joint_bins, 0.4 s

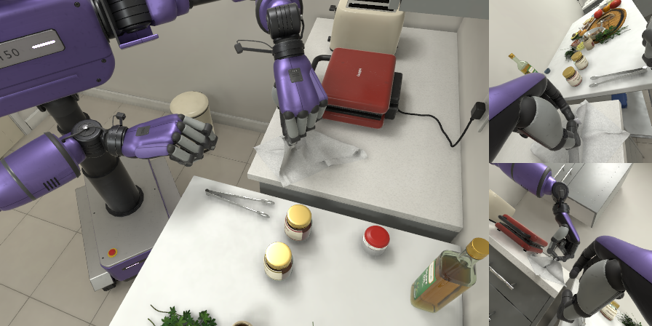R joints 81 2 -98 111 -6 -47 86, 524 407 983, 30 63 -72, 33 64 69, 18, tips 29 51 196, 29 114 198, 11 76 130, -18 70 116, -37 68 105. L joints 124 103 -112 123 82 -58 10, 596 653 992, 9 -3 -100, -97 21 -9, 0, tips 29 -69 196, 32 -93 198, 12 -79 110, -18 -75 98, -39 -73 89. Torso joints 415. Camera 1203 285 1754, -59 21 -78, 42 91 -7

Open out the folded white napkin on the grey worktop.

88 121 137 101 65 171 137 27 128 128 128 128 128 128 128 128 128 128 128 128 128 128 128 122 123 129 131 76 125 206 0 128 128 128 128 128 128 128 128 128 128 128 128 128 128 128 128
